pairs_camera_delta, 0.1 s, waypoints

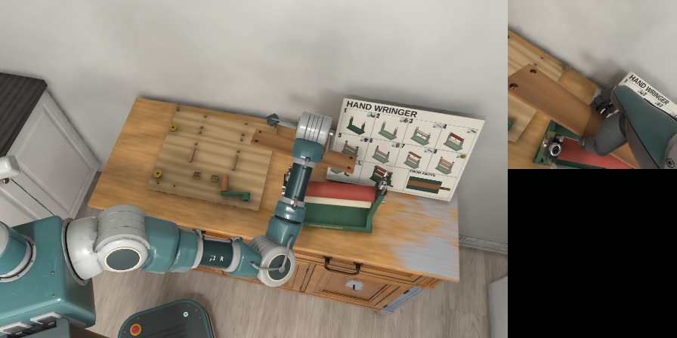R 141 -56 1144, -7 61 79, 30 -74 60, 50, tips 15 14 124, 21 80 125, 4 80 125, -12 80 122, -28 76 109. Base. Camera 1256, -2 -48 -88

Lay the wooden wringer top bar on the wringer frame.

position x=+46 y=+19 z=-34 rotation rx=+3.0 ry=-0.8 rz=-4.8 grip=-14 thumb thumb_x=+0 thumb_y=+26 thumb_z=-5 index index_x=+0 index_y=-14 index_z=-2 middle middle_x=+0 middle_y=-8 middle_z=-1 ring ring_x=+0 ring_y=-4 ring_z=-1 little little_x=+0 little_y=+0 little_z=+0 | base forward=+0 left=-1 turn_left=+0.0
